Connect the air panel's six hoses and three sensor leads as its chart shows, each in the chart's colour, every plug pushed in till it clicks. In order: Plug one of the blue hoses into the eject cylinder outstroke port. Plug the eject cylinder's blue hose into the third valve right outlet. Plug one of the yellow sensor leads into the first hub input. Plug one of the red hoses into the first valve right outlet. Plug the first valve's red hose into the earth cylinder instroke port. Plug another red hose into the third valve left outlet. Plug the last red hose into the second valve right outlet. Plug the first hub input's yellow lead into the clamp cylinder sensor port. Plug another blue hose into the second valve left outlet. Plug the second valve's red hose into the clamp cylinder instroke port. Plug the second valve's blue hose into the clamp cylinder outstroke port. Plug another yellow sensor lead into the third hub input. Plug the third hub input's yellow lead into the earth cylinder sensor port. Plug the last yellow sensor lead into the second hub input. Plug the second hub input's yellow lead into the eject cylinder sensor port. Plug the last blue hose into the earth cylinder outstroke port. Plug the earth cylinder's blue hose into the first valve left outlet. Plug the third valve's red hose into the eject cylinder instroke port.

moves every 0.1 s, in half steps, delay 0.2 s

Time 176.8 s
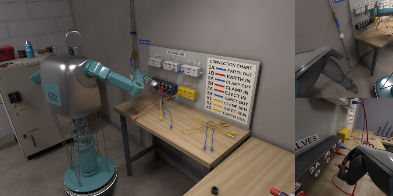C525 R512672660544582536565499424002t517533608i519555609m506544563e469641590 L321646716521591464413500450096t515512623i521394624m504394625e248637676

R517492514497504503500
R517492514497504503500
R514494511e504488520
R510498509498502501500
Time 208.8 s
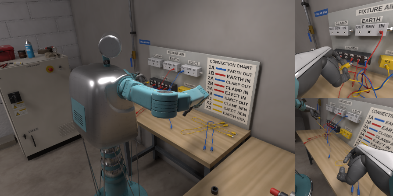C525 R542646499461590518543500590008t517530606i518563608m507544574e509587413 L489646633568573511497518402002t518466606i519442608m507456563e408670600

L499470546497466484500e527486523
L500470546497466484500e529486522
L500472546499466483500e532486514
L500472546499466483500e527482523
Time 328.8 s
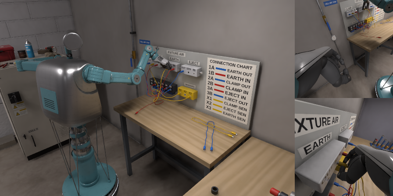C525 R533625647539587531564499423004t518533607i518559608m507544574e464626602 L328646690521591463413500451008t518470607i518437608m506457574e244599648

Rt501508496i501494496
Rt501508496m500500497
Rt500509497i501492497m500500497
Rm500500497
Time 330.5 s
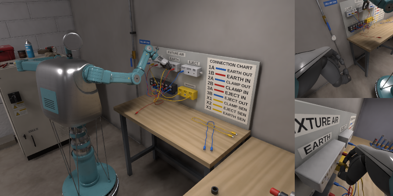C525 R533625648539587531564499423002t517534606i519558609m507545562e464625602 L328646689521591463413500451008t518470607i518437608m506457574e244599648

R507500512t503520487i504480485m500499501
R511500515t504522486i505478484
R511500515t505524484i506476481
R512500517
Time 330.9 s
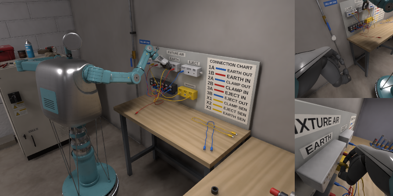C525 R533625648539587530563499423002t516535606i518558609m507545562e464624603 L327646689521591463413500451008t518470607i518437608m506457574e243599648

R511502515
R507500512i506476482
hold
hold
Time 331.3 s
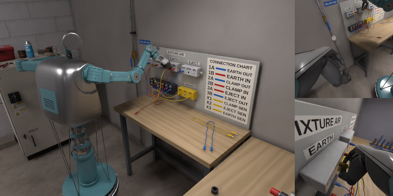C525 R534625649539587530563499423001t515535606i518559609m507545562e464623603 L327646689521591463413500451008t518470607i518437608m506457574e243599648

hold
R505500507
R501500502
R499500498
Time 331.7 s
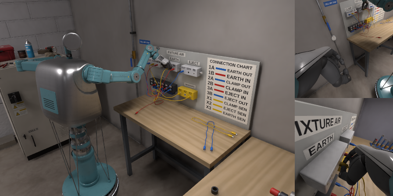C525 R534625649539587531563499423001t515535606i518559609m507545562e464623603 L327646689521591463413500451008t518470607i518437608m506457574e244599648

R496498495
R496498495
Rt504522485i505478483
Rt504524483i506476481
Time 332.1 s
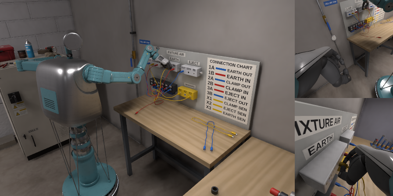C525 R534625649539587531564499423001t516535606i518558609m507545562e464624603 L328646690521591463413500451008t518470607i518437608m506457574e244599648

hold
hold
R499500498t502513493i503486492
Rt501500500i500499500
Rt500499500i500501500
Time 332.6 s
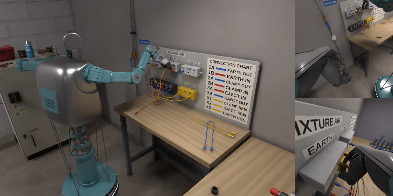C525 R534625649539587531564499423001t516535606i518558609m507545562e464624603 L328646690521591463413500451008t518470607i518437608m506457574e244599648

Rt500498500i500502500
R502502499t500498500i500503500
Rt500497500i500503500
R500500500501500502500t500494501i499505499m500499504
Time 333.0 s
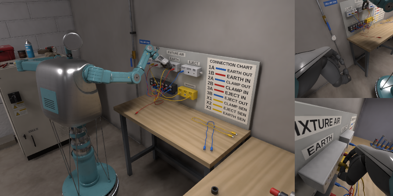C525 R534625649539587531564499423005t517533607i518560609m507545562e464624603 L328646690521591463413500451008t518470607i518437608m506457574e243599648

R500500500m500498507
Rt501498500i500502499m500498508
R500498500t501502499m500500506
R497494497m499501505
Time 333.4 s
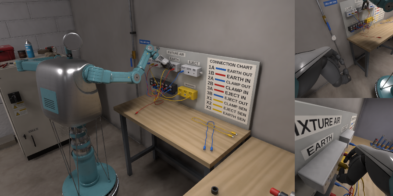C525 R534625649538587531564500423012t517527607i517565608m507543569e464624603 L328646690521591463413500451008t518470607i518437608m506457574e244599648

R493488494
R490482491m500500502
R484474488m500500501
R476470480
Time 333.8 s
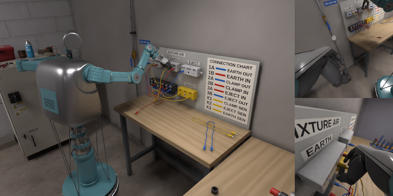C525 R532623648538587531564500423009t518530606i518565608m506543573e465624603 L328646690521591463413500451008t518470607i518437608m506457574e244599648

R466468471e481516512
R456470465e453526532
R447472458e433528542
R441476449e429526542
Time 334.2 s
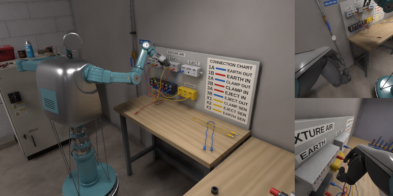C525 R526616642538587532564500423009t518530606i518565608m506543574e461627605 L328646690521591463413500451008t518470607i518437608m506457574e244599648

R437478445e431520537
R437478445e436512533
R441478449e444506527
R448482455e455502522
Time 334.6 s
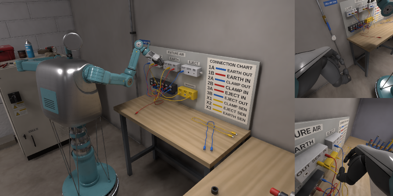C525 R513611631538587532564500423009t518530606i518565608m506543574e447631613 L328646690521591463413500451008t518470607i518437608m506457574e244599648

R459486466e468500516
R473490477e479498511
R484494488e487498506
R493498494e495498502
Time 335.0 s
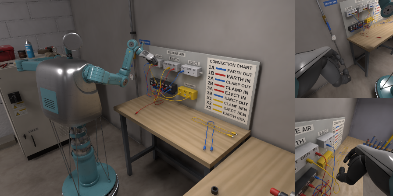C525 R504608624538587532564500423009t518530606i518565608m506543574e439632616 L328646690521591463413500451008t518470607i518437608m506457574e244599648

hold
hold
hold
hold
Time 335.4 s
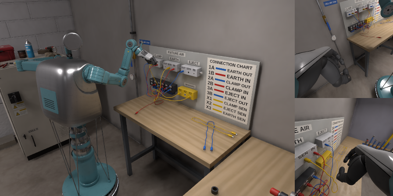C525 R503608623538587531564500423009t518530606i518565608m506543574e439631617 L328646690521591463413500451008t518470607i518437608m506457574e244599648

R501502502497498499500
R504506505494494501500
R508516509489488500500
R513526514485480500500e509520485
R515534520481472502500e513528479
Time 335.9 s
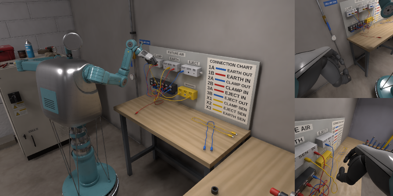C525 R504609624537588530566497425009t518530606i518565608m506543574e439632616 L328646690521591463413500451008t518470607i518437608m506457574e244599648

R519544522475464502500e513534475
R518556527469456503500e512540468
R519566529465450504500e514546461
R517576530465444504500e513548455
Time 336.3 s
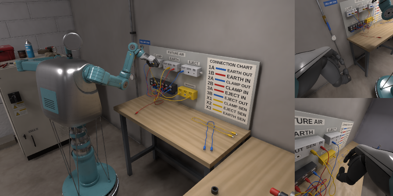C525 R507617628530593522581487443009t518530606i518565608m506543574e441639611 L328646690521591463413500451008t518470607i518437608m506457574e244599648

R514582527465442504500e512550449
R510580524471442504500e515550443
R508570523481444502500e519544439
R503554521496450502500e523538438
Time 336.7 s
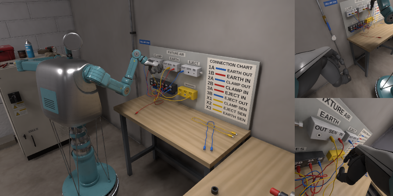C525 R510633633521597507597480483009t518530606i518565608m506543574e444649601 L328646690521591463413500451008t518470607i518437608m506457574e243599648

R497530519512458501500e527530438
R489508520524462500500e530524439
R480490520531464502500e533518435
R467480519533464505500e534512433
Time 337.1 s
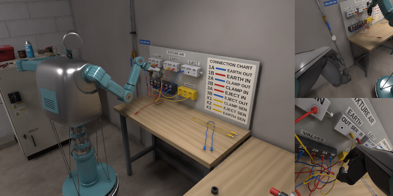C525 R510643637517598513597480517009t518530606i518565608m506543574e450656588 L328646690521591463413500451008t518470607i518437608m506457574e244599648

R453476516533462510500e534508433
R439478509529460511500e532506429
R429488498523458514500e530504424
R428506479514456518500e523504413
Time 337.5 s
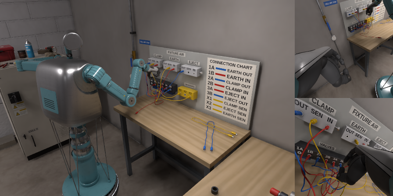C525 R501639642507593537590478538009t518530606i518565608m506543574e457658574 L328646690521591463413500451008t518470607i518437608m506457574e244599648

R442534451503458521500e516506397
R467558419492462517500e506504379
R486566397486464513500e496498371
R491558390485468511500e491488375
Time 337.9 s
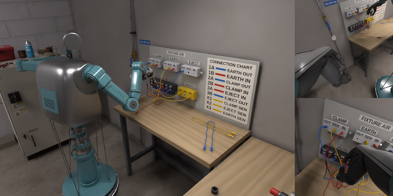C525 R487643636484590541577485562009t518530606i518565608m506543574e460659552 L328646690521591463413500451008t518470607i518437608m506457574e244599648

R490542393486470508500e491478384
R486526403489470505500e493468394
R484512413491470504500e497458403
R480500424493470503500e500452415
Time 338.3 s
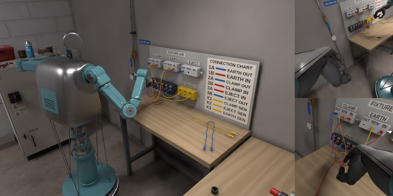C525 R484654613471592527562496579009t518530606i518565608m506543574e458655528 L328646690521591463413500451008t518470607i518437608m506457574e243599648

R478492435495472504500e501450428
R479484446497474503500e501448438
R478482455499474503500e504448448
R478480466501476502500e505452456
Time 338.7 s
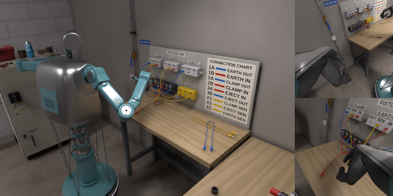C525 R480654598464592517544501590009t518530606i518565608m506543574e457645512 L328646690521591463413500451008t518470607i518437608m506457574e243599648

R477480473501478502500e505456467
R479478481502480504500e506460473
R482480484502484504500e506464480
R486484489501486502500e507472486
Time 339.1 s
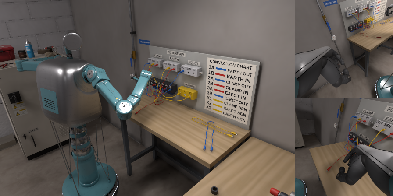C525 R475649590461592511528500596009t518530606i518565608m506543574e458636504 L328646690521591463413500451008t518470607i518437608m506457574e243599648

R489488494501490502500e505478491
R492492497501494502500e504484494
R497496497501496502500
hold
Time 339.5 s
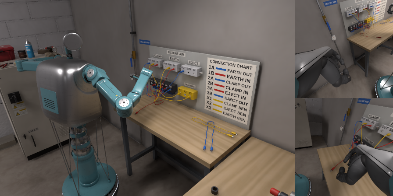C525 R472646588459591508519500598009t518530606i518565608m506543574e459631502 L328646690521591463413500451008t518470607i518437608m506457574e244599648

R500500500
hold
hold
hold
B501498498
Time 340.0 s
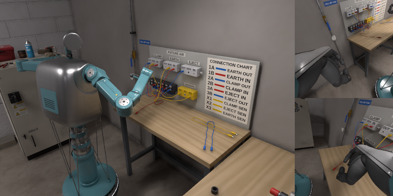C525 R472646588458591508518500598009t518530606i518565608m506543574e459631502 L328646690521591463413500451008t518470607i518437608m506457574e244599648

B502492493
B504485486
B506477479
B508470473
B510463467
